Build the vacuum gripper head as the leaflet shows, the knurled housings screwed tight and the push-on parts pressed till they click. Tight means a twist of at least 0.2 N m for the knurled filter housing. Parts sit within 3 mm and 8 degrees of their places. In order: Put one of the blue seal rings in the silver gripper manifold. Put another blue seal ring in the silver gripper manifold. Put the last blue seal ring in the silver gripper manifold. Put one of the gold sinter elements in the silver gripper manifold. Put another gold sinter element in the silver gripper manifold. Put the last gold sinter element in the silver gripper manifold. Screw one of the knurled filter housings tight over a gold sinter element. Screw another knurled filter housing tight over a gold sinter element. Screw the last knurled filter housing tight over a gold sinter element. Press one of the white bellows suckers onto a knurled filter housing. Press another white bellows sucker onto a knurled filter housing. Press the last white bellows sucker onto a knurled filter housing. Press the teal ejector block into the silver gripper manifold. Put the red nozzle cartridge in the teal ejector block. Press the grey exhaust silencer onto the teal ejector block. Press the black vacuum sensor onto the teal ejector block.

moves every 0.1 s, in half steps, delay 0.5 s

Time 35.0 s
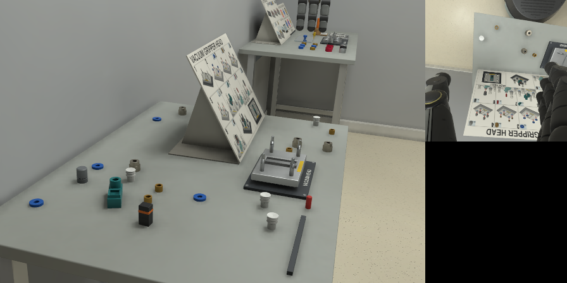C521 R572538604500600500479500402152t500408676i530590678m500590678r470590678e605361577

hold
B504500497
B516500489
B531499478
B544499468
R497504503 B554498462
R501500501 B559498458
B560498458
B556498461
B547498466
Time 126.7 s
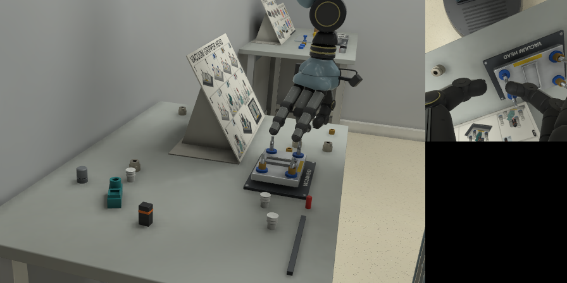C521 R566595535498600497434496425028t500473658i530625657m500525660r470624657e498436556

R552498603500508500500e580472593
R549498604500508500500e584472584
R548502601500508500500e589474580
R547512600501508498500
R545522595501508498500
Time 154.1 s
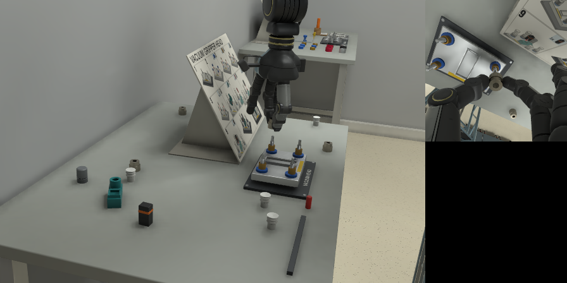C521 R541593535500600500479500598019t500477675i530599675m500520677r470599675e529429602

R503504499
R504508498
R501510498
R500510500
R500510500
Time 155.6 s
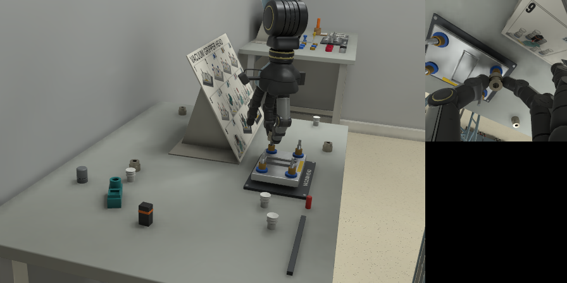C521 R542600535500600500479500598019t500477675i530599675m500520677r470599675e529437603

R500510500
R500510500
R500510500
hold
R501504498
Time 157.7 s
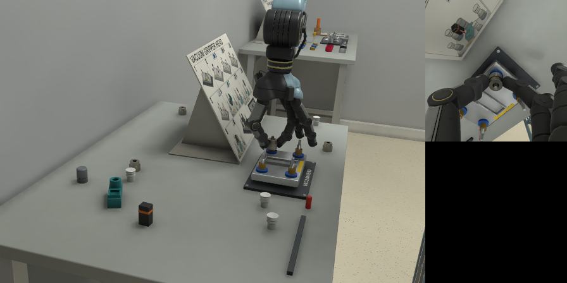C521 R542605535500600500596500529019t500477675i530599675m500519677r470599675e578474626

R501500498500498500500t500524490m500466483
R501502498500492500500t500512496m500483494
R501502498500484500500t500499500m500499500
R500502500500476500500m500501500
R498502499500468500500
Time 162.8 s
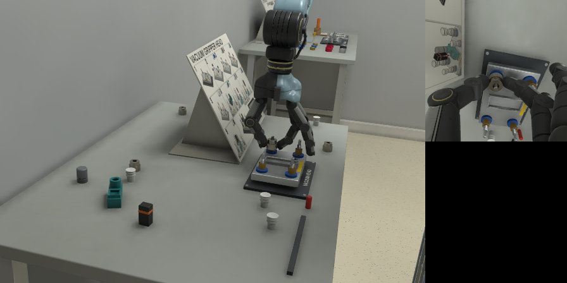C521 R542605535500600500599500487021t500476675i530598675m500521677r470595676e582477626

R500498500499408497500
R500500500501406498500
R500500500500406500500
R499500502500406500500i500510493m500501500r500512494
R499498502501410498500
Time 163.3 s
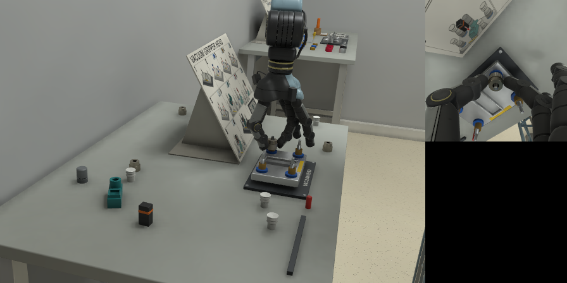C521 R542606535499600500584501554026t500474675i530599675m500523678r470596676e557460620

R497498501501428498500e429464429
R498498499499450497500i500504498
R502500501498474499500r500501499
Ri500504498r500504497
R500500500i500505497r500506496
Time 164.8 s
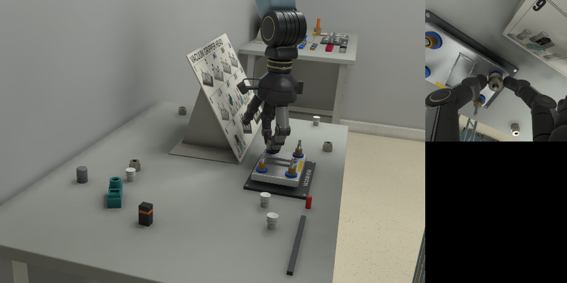C521 R542605535500600500478500597026t500473675i530624658m500522678r470623658e521439594

R501500498500606500500t500524490i500492506m500463481r500492506
R501500498499604502500i500492505r500492506
R502500497499604502500i500492505r500492505
R502500497499604502500i500492505r500494504e632590539
R501500496502604501500i500492505
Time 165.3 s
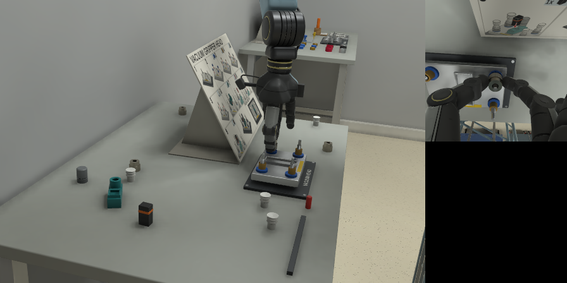C521 R542605535500600500536500593020t500476675i530618662m500519677r470618663e536447609

R499500497502598501500i500492504r500496502
R499500497499562502500i500492504r500497501e583562505
R499498497499524502500
Ri500496502r500496502
Rr500494503
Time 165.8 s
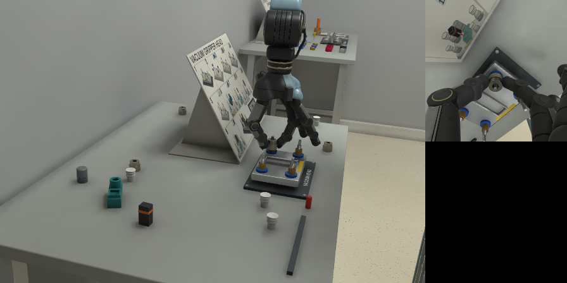C521 R542606535500600500597500525019t500477675i530606670m500519677r470606671e568467624

Rt500518493m500471487r500496502
R499500497502490501500t500506498i500501500m500490497r500501499
R498502499502482501500t500499500m500500501r500504498
R498500499500476500500m500501500r500504498
R498500499500468500500t500499500
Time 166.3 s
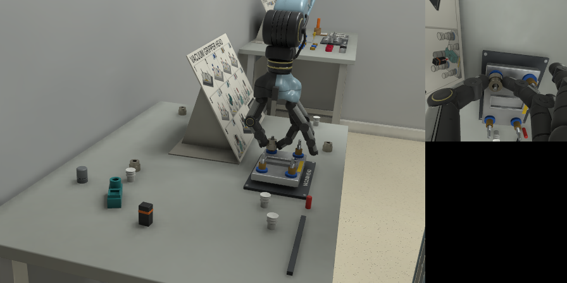C521 R542606535500600500597500478019t500477675i530596676m500519677r470602673e585480626

R499500497500444500500m500500499
R500500500500420500500t500499500
R499500502500406500500e391420476
R499498502498404499500
R500498500498406499500m500499499
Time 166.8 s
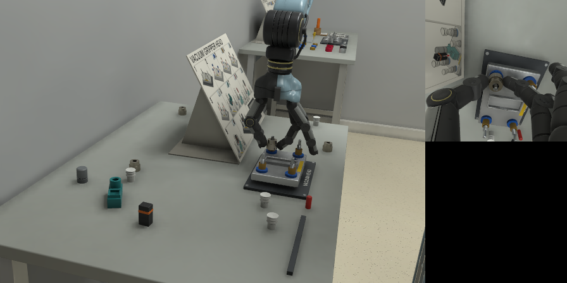C521 R542605535500600500599500488023t500475675i530596676m500522678r470602673e582477626

R500498500500406500500
R500500500501406498500t500501499e395438438
R500498500499406497500t500501500
R500500500499408497500t500502500
R499500502500410500500t500501500m500498500
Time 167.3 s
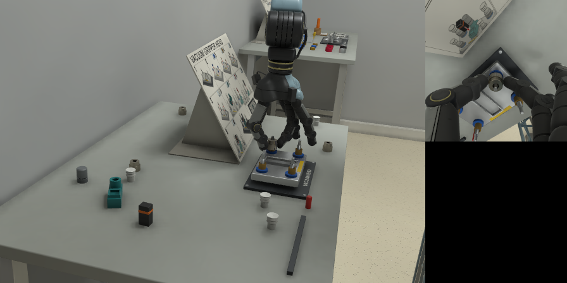C521 R542606535499600500584500554026t500474675i530596676m500523678r470602673e558461621

R500500500500428500500m500499500
R500498500501450498500t500501500
R500498500501474498500
Rm500498500
Rt500502499
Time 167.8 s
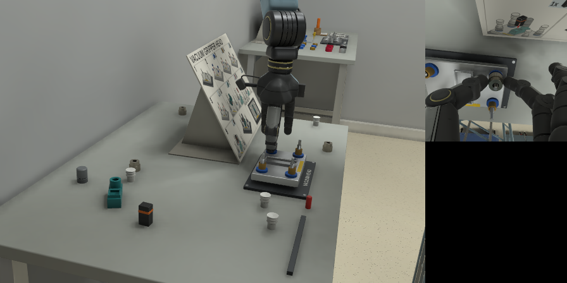C521 R542605535500600500523500597025t500474675i530596676m500522677r470602673e531444604

hold
Rt500503500i500528481m500495499r500522485
R500500500500504500500t500512496i500523486m500480492r500517489
R500500500500508500500t500521492i500510494m500467485r500505497
R500500500500518500500t500524489i500493505m500464481r500494504
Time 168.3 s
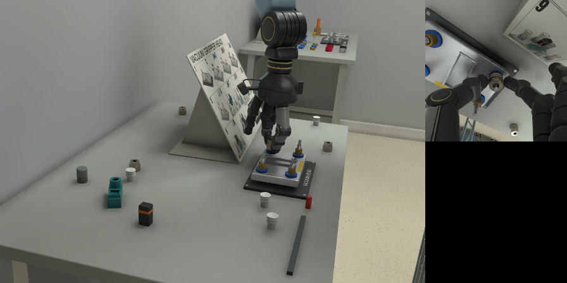C521 R542605535500600500475500597025t500475675i530596676m500522677r470602673e520439593

R500500500500534500500t500525490i500492506m500464482r500492506
R500500500500562500500i500492505r500492505
R500500500499588502500i500493504r500492505e593546588
R502500501499602502500m500463481r500493504
R502500501499604502500i500494503r500493504
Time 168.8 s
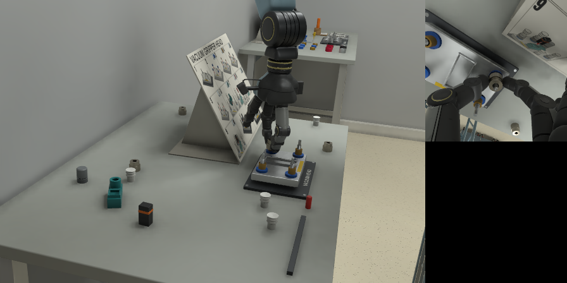C521 R542606535500600500478500597020t500476675i530618663m500520677r470618663e520439594

R501500498500604500500i500493503r500494503e622574573
R501500498500604500500
R503500499499602502500i500494503r500496502
R501500498501602503500r500496502e632590539
R501500498501604503500
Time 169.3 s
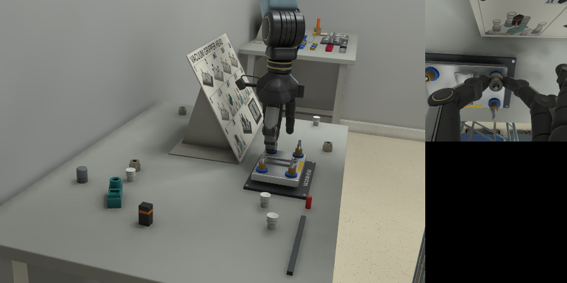C521 R542606535500600500528500596019t500477675i530605671m500520677r470606671e537448609

R501500498499596502500
R501500498500562500500
hold
hold
hold
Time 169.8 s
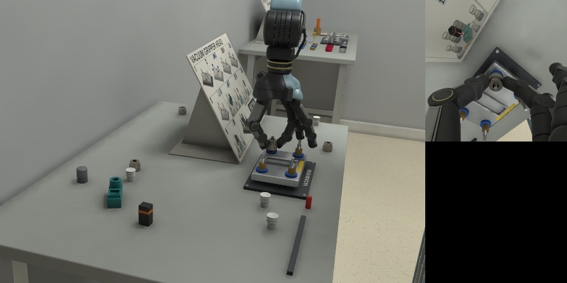C521 R542606535500600500597500525019t500477675i530596676m500520677r470598675e569468624

hold
R501502498500492500500t500519492m500472487r500499500
R500502500500484500500t500506498m500490497
R500500500500476500500t500499500m500500501r500501500
R500500500500468500500m500501500r500501500
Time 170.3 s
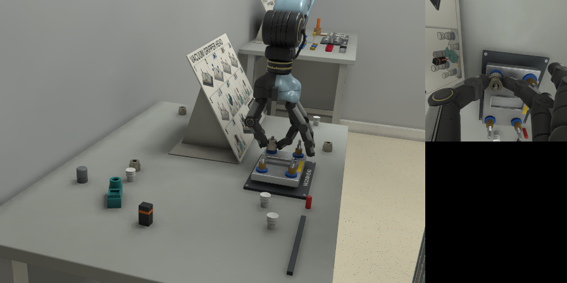C521 R542606535501600500598499478019t500477675i530595676m500520677r470596676e585480626

R500500500500444500500t500499500e438454495
R500500500500420500500m500500499
R500500500500408500500t500499500m500501500
R500500500500406500500m500500499
R499498502498406499500e392424457
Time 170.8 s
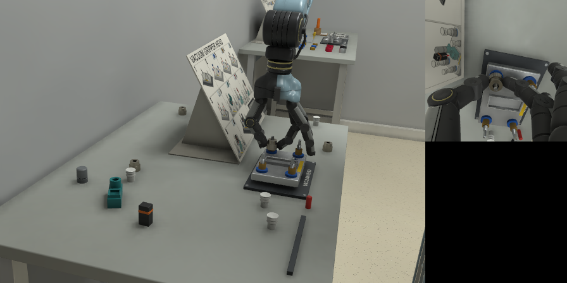C521 R542606535500600500599500488022t500476675i530595676m500521678r470596676e582477626

R499498502498406499500
R499498502500406500500
R498498499501406498500
R498498499501406498500
R500500500501410498500e412454423
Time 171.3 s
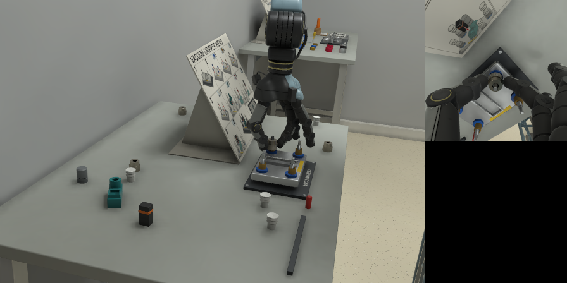C521 R542606535499600501585500553026t500474675i530595676m500523677r470596676e558461621

R502500501501428498500t500501500m500500501
R500500500499450497500
R499498502498474499500
R500500500m500499500
R502500501500500500500
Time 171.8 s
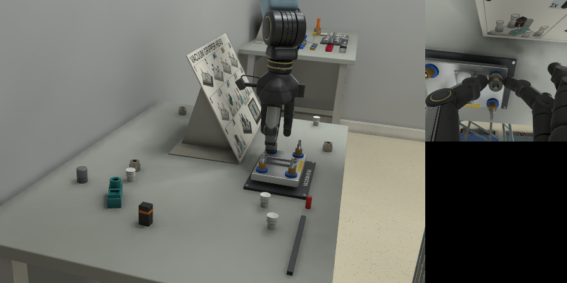C521 R542606535499600500515500599026t500473675i530595676m500523677r470596676e531444604

Rt500501499
Rt500499500i500530480r500528481
R500500500500504500500m500496500
R500498500500510500500i500523484
R500498500500520500500m500499500
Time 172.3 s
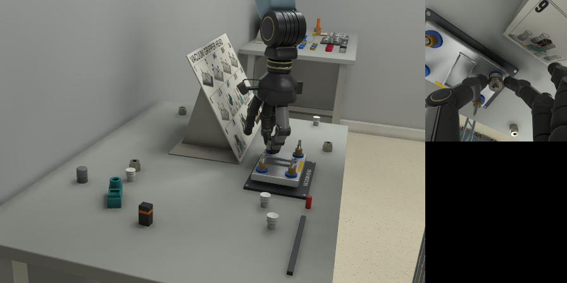C521 R542606535500600499475500597026t500474676i530595676m500523678r470596676e521439594

R501500498500532500500t500510497i500499501m500486494r500499501
R503500499500560500500t500518494i500493506m500474488r500493506
R503500499500588500500t500525490i500493506m500463481
R503500499500602500500i500492506r500492506
R501500498500606500500t500524490i500492506m500463481r500492506
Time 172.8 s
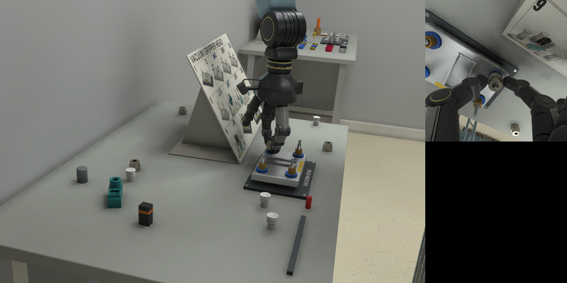C521 R542605535500600500478500598025t500473675i530622659m500521678r470622659e521439595

R501500498499606502500i500492506r500492505e626578574
R502500497499604502500i500492505r500492505
R502500497499604502500i500492505r500492505e635588553
R501500498500604500500i500492505r500492505
R501500496502604501500i500492505r500492505e633596528
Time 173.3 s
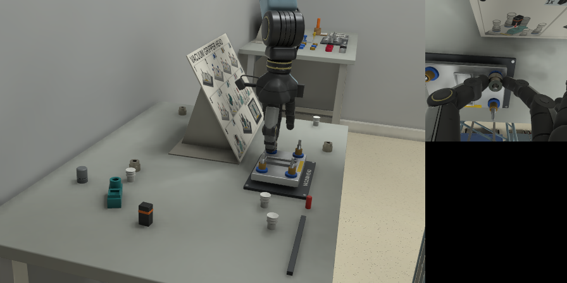C521 R542606535500600500537500593020t500476675i530617663m500519677r470616664e537448609

R499500497502598501500
R499500497501564503500
R499500497
hold
R499500497500500500500
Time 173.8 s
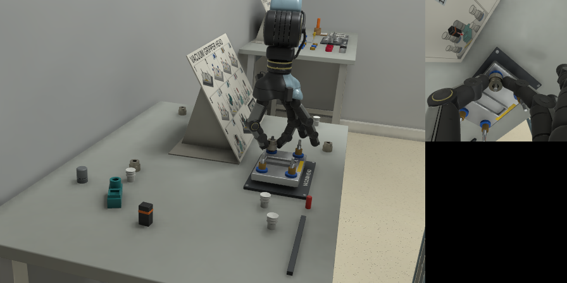C521 R542606535501600500597499525019t500477675i530605672m500519677r470604672e569468624

hold
R499500497500498500500t500518493m500471487
R498500499500492500500t500506498m500490497
R498502499500484500500t500499500m500500501
R498500499500476500500m500500499
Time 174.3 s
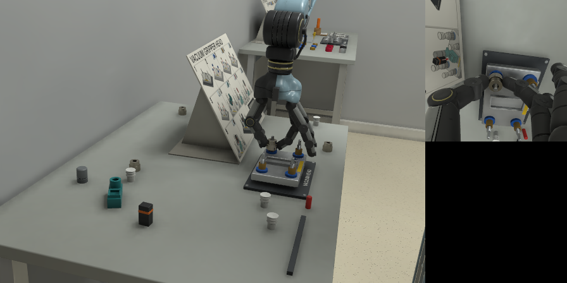C521 R542606535500600500598500478019t500477675i530599675m500520677r470599675e586480626

R500500500500468500500t500499500m500500499
R500500500500444500500m500500499
R500500500500420500500t500499500e411436487
R500498500498408499500
R500500500498406499500
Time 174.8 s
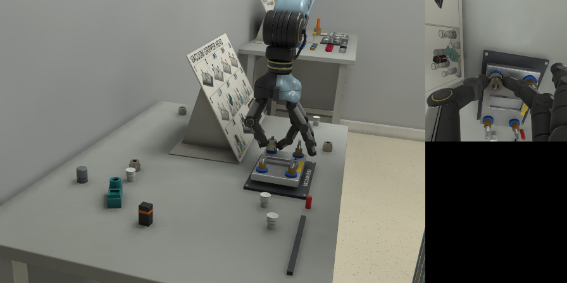C521 R542606535500600500599500483022t500476675i530599675m500521678r470599675e584479626

R499498502500406500500
R500500500500406500500m500499500
R500498500501406498500e394432442
R500498500499406497500t500501500
R499498502498406499500
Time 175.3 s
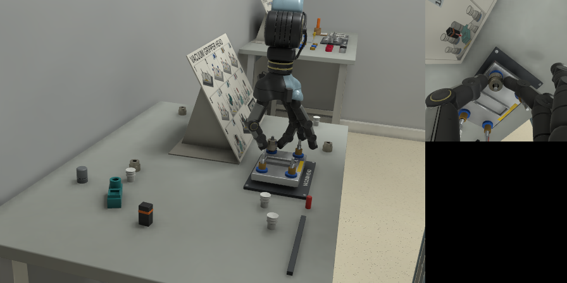C521 R542606535500600500593500538025t500474675i530599675m500522677r470599675e565466623

R497500501500410500500
R500500500501428498500
R500500500501450498500
R500498500501474498500
hold
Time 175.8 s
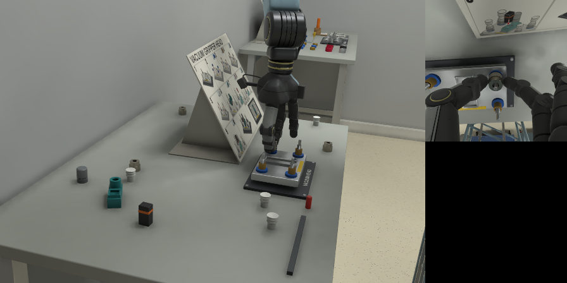C521 R542606535500600500531500595025t500474675i530599675m500522677r470599675e537448609

R502500501
hold
R500500500t500499501i500526482m500501501r500526482
R500500500500504500500t500508498i500523484m500487496r500523484
R500500500500510500500t500518493i500511492m500473488r500511492
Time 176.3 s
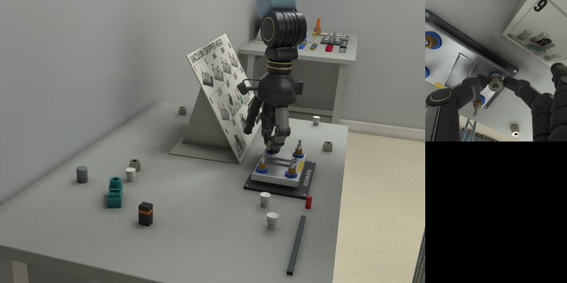C521 R541606535500600500476500597025t500474675i530599675m500522677r470599675e521439594

R500500500500520500500t500526489i500495503m500463481r500496503
R501500498500532500500i500492506r500492506
R501498498499560502500i500492505r500492505
R501498498499588502500i500492505m500464482r500492505e593546585
R502498501499602502500i500492505r500492505
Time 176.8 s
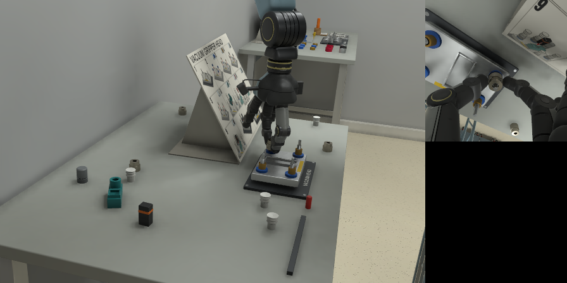C521 R542606535500600500477500597022t500475675i530619662m500520677r470619662e520439594

R503498499500604500500i500492505r500492505e621568585
R501498498500604500500i500492505r500492505
R501498498499604502500i500492504r500493503
R501500498499604502500
R501500498499602502500e631586538
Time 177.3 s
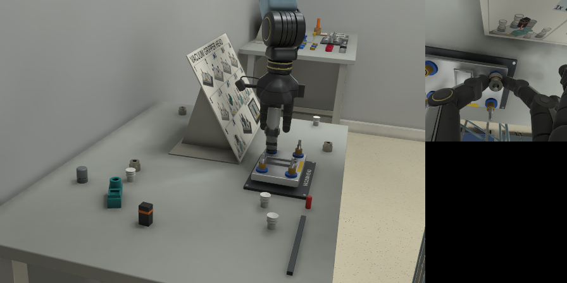C521 R542606535500600500528500596019t500477675i530608669m500519677r470608669e532445605

R501498498501592503500i500497501r500497501
R501498498501582503500
R501500498500566500500e564548504
R501498498500538500500
hold
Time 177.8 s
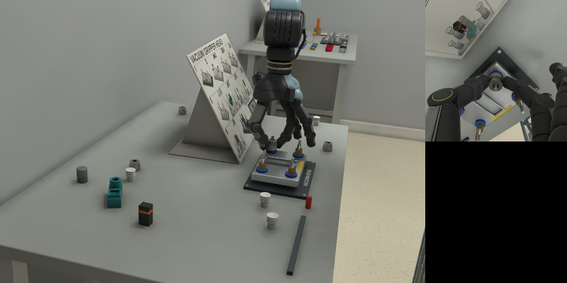C521 R542606535501600500591499543019t500477675i530597675m500519677r470597675e563464622

hold
R501500498502490501500t500522491m500467484
R500500500502484501500t500510496m500484494
R500498500500476500500t500499500m500500501
R500498500500468500500m500501500
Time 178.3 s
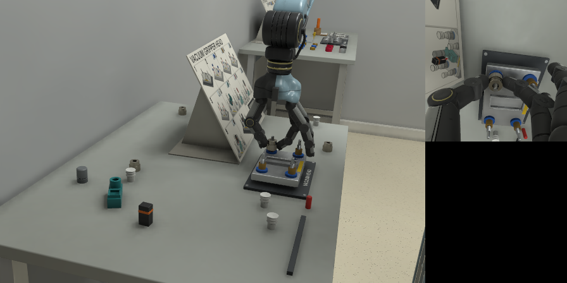C521 R542606535501600500598499479019t500477675i530594676m500519677r470595676e584479626

R500498500500444500500
R500500500500420500500t500500499m500500499
R498500499500408500500
R500500500498406499500
R499498502498406499500t500499500
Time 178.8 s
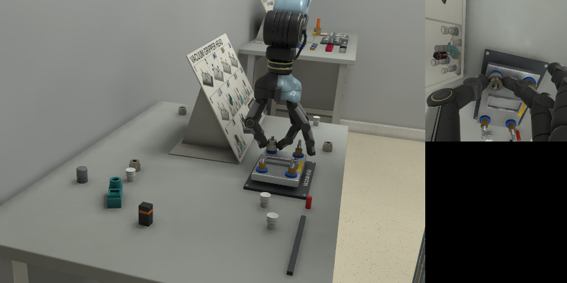C521 R542606535500600500599500487021t500476675i530594676m500520677r470595676e581477626

R499498502500406500500e392428446
R497500501500406500500e394436435
R498500499501406498500t500501500e398440430
R498498499501406498500
R498498499499410497500
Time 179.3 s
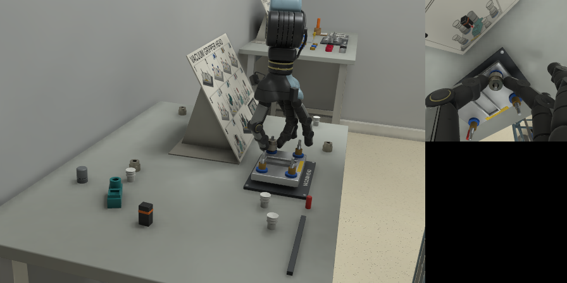C521 R542606535499600500580500560025t500474675i530594676m500522677r470595676e557460620

R499498502499428497500t500501500
R499500502500448500500
R502500501500474500500
hold
R500500500501500498500t500502500
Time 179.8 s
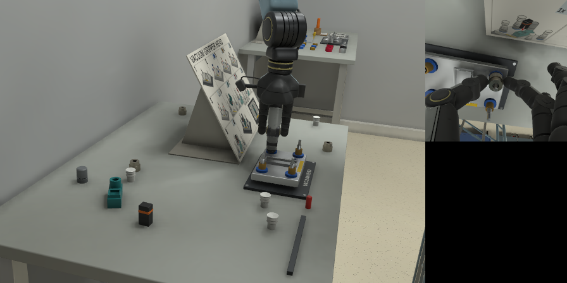C521 R542606535499600500507500600025t500474675i530594676m500522677r470595676e530444603

hold
R500500500500500500500
Rt500502500
hold
Rt500503500i500530481m500495499r500530481
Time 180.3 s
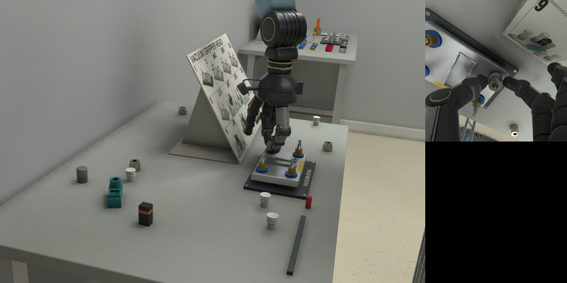C521 R542606535500600500475500597025t500474675i530594676m500522677r470595676e519438592

R500500500500504500500t500512496i500525485m500481493r500524486
R500500500500510500500t500521491i500511493m500468485r500511494
R500500500500520500500t500524489i500492505m500464482r500492505
R502498501500532500500t500525489i500492505m500464482r500492506
R503498499500560500500t500520493i500492505m500471487r500492505
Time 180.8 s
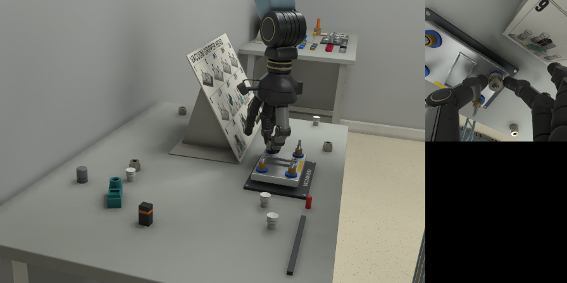C521 R542606535500600500475500597024t500474675i530595676m500522677r470596676e519438592

R503498499500588500500i500492505r500492505e588544584
R503498499500602500500t500522491i500492504m500468484r500492505
R503500499499606502500t500524490i500492504m500464482r500492504
R503500499499606502500i500493504
R501498498499604502500e629580566
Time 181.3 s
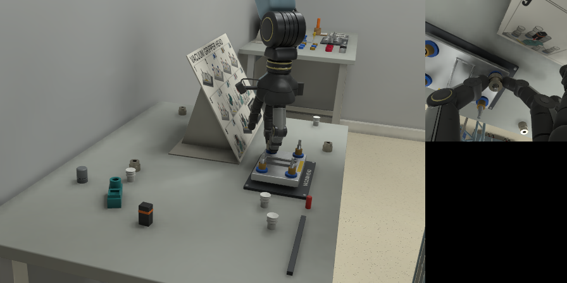C521 R542606535500600500493500600020t500476675i530609668m500519677r470610669e522440595

R501500498500604500500i500496502r500496502
R502500497500604500500
R502500497501604503500e633594530
R501500496501598503500
R499500497499562502500
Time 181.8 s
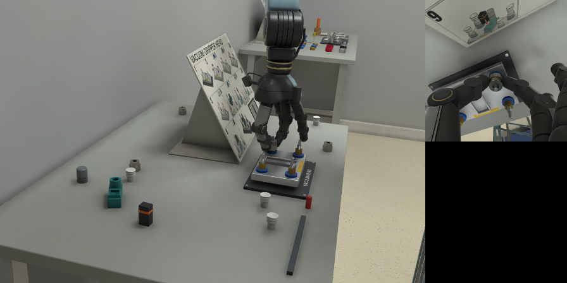C521 R542606535500600500575500566020t500477675i530598675m500520677r470598675e548454616

R499500497500524500500
hold
hold
R499500497499492502500t500518493m500472488
R499502497499484502500t500506498m500490497
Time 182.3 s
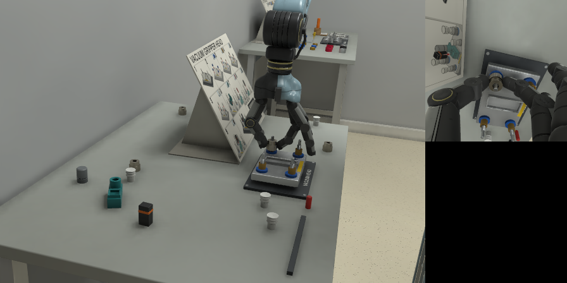C521 R542606535500600500598500482020t500477675i530595676m500520677r470595677e580476626

R499500497500476500500t500499500m500500501
R499500497500468500500m500501500e464476496
R501500498500444500500
R500500500500420500500t500499500m500500499
R500500500500406500500
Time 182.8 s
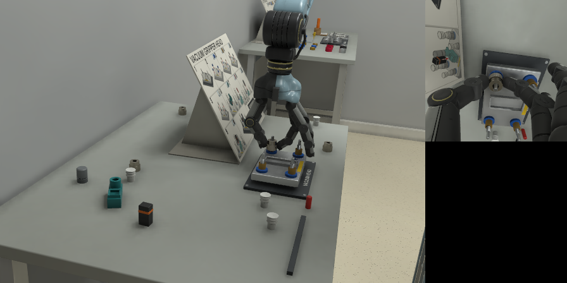C521 R542606535500600500598500481020t500476675i530595676m500520677r470595677e583478626

R498500499500404500500e389424465
R499498502500406500500
R499498502500406500500t500501500
R499498502501406498500
R500498500499406497500e398436430
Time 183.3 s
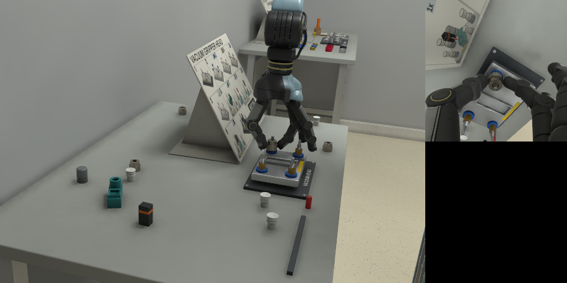C521 R542606535500600500596500529025t500474675i530595676m500522677r470595677e569468624

R500498500499408497500
R500500500500410500500
R498500499500426500500
R498500499501448498500t500501499
R500498500501474498500
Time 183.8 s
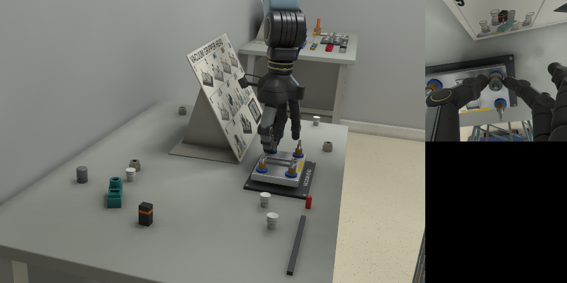C521 R542606535499600500539500592025t500474675i530595676m500522677r470595677e540450611

hold
hold
hold
R500500500500504500500t500507498i500527483m500488496r500527483
R500500500500510500500t500516494i500521488m500474489r500521487
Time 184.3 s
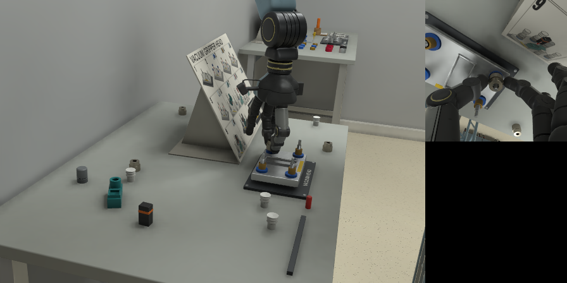C521 R542606535500600500476500597025t500474675i530595676m500523677r470595677e520439594

R500500500500520500500t500524490i500508496m500463482r500508495
R500500500500534500500i500493504m500465483r500492505
R500498500500562500500t500524491i500492505m500465483r500492505
R500498500499588502500i500492505r500492505
R502500501499600502500i500493504r500492505e611560593
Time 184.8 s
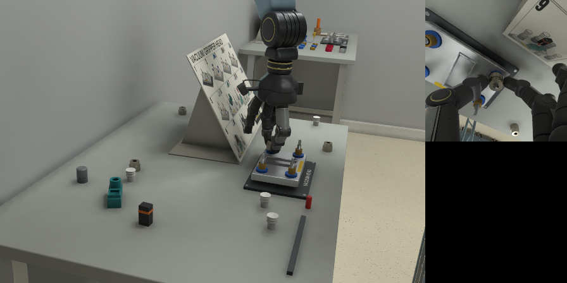C521 R542606535500600500476500597022t500475675i530608669m500521677r470608669e519439592

R503500499499604502500t500523490i500492504m500464482r500492504
R503500499500604500500i500492504r500493503
R501500498500604500500
R501500498499604502500i500496502r500497501e631582555
R501500498499604502500
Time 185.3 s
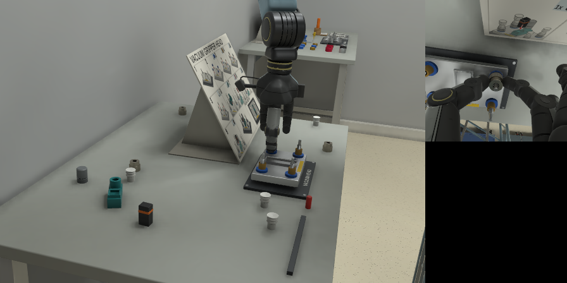C521 R542606535500600500519500598020t500477674i530606670m500520677r470605671e530444604

R501500498499602502500e634594529
R501500498502596501500
R501500498502562501500
hold
hold
